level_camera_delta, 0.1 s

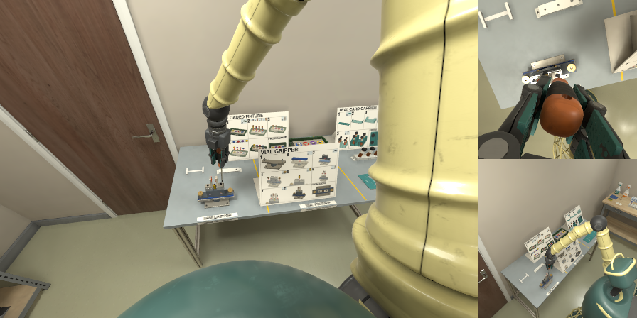R -80 456 486, -4 100 2, 91 4 -41, 30. Camera 751, 0 68 73, 100 0 0

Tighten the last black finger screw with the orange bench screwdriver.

R499500500503449499491
